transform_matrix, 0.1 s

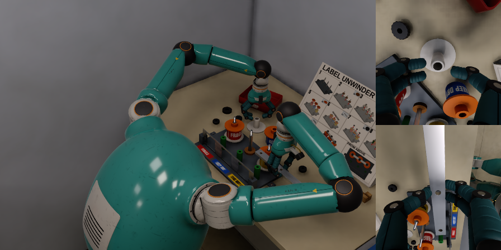R 388 -133 1001, 1 0 -100, -100 -5 -1, 17, tips 0 -18 144, 12 16 146, -12 16 145. L 576 230 900, 0 1 -100, 86 -50 0, 36, tips 0 27 129, 12 -26 131, -12 -26 130. Base. Camera -437 -959 2104, 39 68 -63, 86 -51 -2
right matrix: 0.051 -0.999 0.008 0.388 -0.999 -0.051 0.003 -0.133 -0.002 -0.008 -1.000 1.001; gripper: 0.017; thumb: 0.000 -0.018 0.144; index: 0.012 0.016 0.146; middle: -0.012 0.016 0.145
left matrix: 0.502 0.865 0.003 0.576 0.865 -0.502 0.008 0.230 0.009 -0.001 -1.000 0.900; gripper: 0.036; thumb: 0.000 0.027 0.129; index: 0.012 -0.026 0.131; middle: -0.012 -0.026 0.130
base: 0.000 0.000 0.000

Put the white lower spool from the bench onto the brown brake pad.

right matrix: 0.051 -0.999 0.008 0.388 -0.999 -0.051 0.003 -0.133 -0.002 -0.008 -1.000 1.002; gripper: 0.002; thumb: 0.000 0.017 0.123; index: 0.012 -0.013 0.131; middle: -0.012 -0.012 0.131
left matrix: 0.502 0.865 0.005 0.576 0.865 -0.502 0.008 0.230 0.010 0.000 -1.000 0.885; gripper: 0.025; thumb: 0.000 0.018 0.129; index: 0.012 -0.018 0.131; middle: -0.012 -0.018 0.130
